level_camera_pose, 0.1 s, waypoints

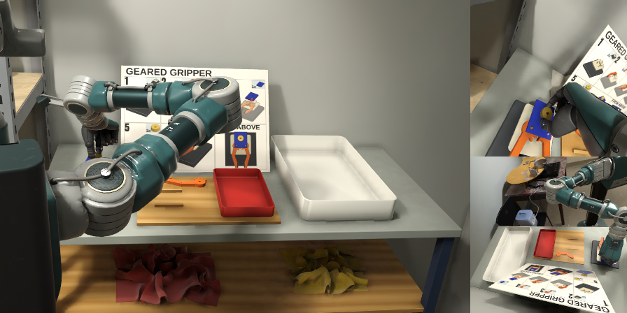R -317 573 1240, 1 100 1, 11 -1 99, 11, tips 15 29 124, 15 65 125, 6 44 70, -10 40 63, -21 39 56. Base. Camera 656, 3 41 91, 100 -7 0
R421643560501600501511499599011t500500500i500500500m500500500r500500500l500500500 B500500500

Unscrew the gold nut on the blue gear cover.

R421643560501600500466500594000t501516495i502483495m500500498r500500497l500501499 B500499500
